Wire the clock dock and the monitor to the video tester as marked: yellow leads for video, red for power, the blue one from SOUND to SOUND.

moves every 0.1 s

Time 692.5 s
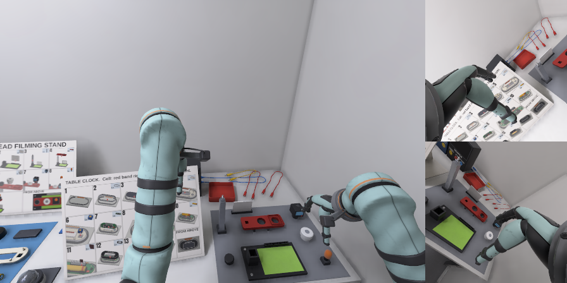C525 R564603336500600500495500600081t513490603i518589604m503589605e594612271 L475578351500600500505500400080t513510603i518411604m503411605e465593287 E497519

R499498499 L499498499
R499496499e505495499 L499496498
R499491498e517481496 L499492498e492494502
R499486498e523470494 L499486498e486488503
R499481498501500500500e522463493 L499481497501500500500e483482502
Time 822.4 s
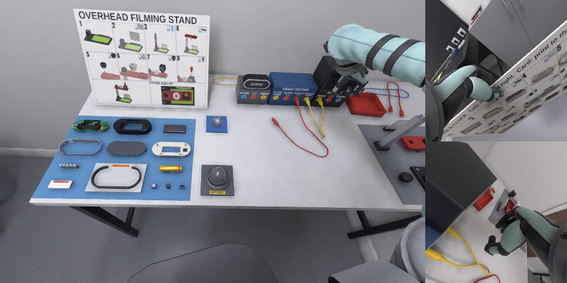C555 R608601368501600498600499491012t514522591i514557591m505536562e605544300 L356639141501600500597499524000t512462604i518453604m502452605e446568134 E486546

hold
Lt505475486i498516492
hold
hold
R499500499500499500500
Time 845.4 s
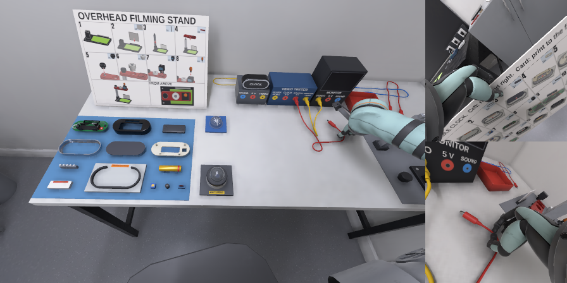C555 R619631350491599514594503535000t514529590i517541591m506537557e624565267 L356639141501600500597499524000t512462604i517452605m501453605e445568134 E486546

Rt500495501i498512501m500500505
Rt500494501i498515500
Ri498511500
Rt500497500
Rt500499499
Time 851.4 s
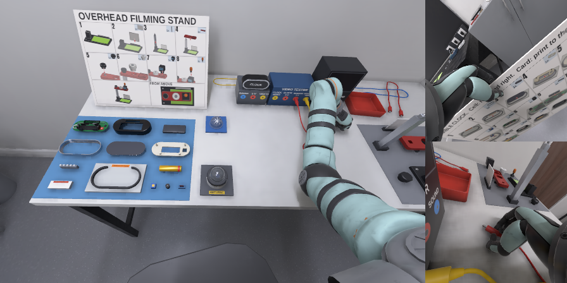C555 R617631363523592531580500440003t515527590i515549592m506537562e567605294 L356639141501600500597499524000t512462604i517453605m505452605e446568134 E486546

Rt500501499i500498499m500500499
Rt501504498i501497497m500500497
Rt500502499i500499499
R500499499t500502500i500498500m500500497
R500499499m500500497
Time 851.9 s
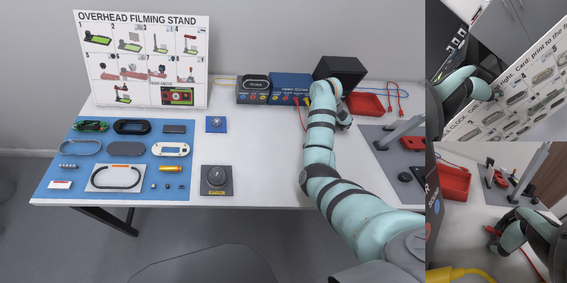C555 R617631363523592531580500440003t515527590i515548591m506537559e567605293 L356639141501600500597499524000t513462604i517452605m502453605e445568134 E486546

hold
R501500500t500503499i500497499
Rm500500499
Rt501504498i501496498m500500498
Rt501505498
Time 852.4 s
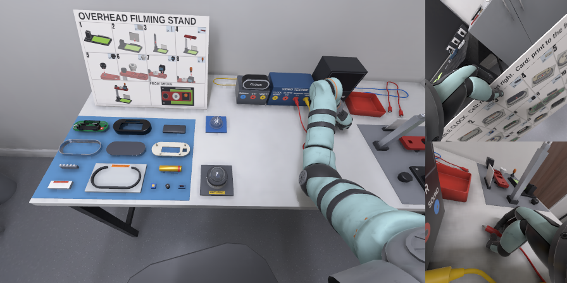C555 R617631363523592531580500440002t515527590i515548591m506537556e567605294 L356639141501600500597499524000t513462604i517452605m502453605e446568134 E486546

R501496500t501506498i501495498m500500498
R501491499500499501500i501494498m500501498
R500486499501497502500t500504499i500496498
R500481500502496502500t500502500i500498499
R499477500502494504500t500502499m500500501
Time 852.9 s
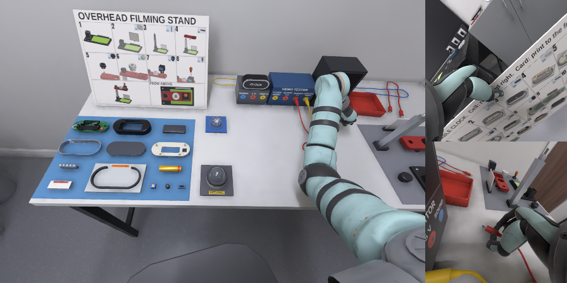C555 R617625363519592533583504444003t515528590i515548592m506538553e566605294 L356639141501600500597499524000t513462604i517452605m502453605e445568134 E486546

R499475501503490507500m500499502
R498478502504487509500
R498485502504486509500
R499492503504486510500
R499496504504486511500e509500497
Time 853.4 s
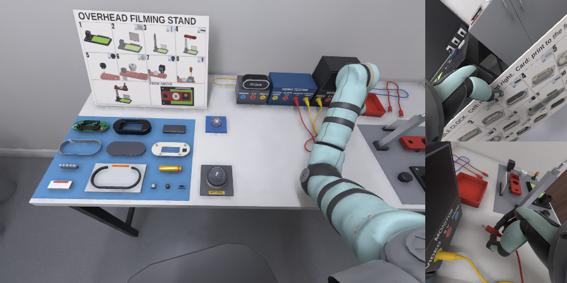C555 R615617365493591541592522467003t515527590i515548592m506537555e567605294 L356639141501600500597499524000t513462604i517452605m502453605e445568134 E486546

R499498505504485511500
R498500507503485510500i501497498
R499503509502486510500t501504499i501496498
R499507513502486511500t501503499
R499510516502487510500m500501499
